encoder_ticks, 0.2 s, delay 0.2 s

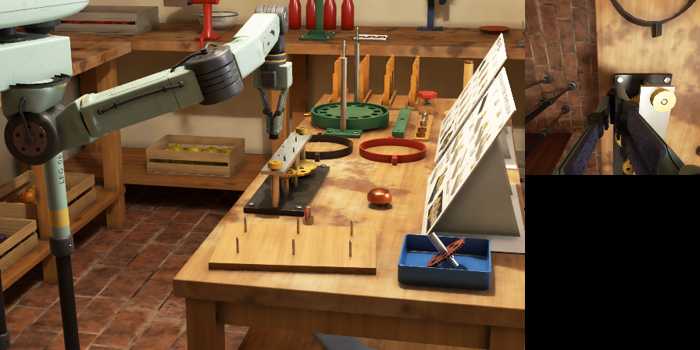R joints -26 107 -84 82 -74 98 0, 431 528 113, 0 1 -100, 94 34 1, 5. Torso joints 589. Base. Camera 1512 -1152 603, -53 80 -29, 84 55 -1
1755,3266,1096,2983,1204,3162,2050,5,589,0,0,2048

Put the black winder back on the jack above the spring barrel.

1827,3289,1125,2943,1222,3209,1952,0,589,0,0,2048
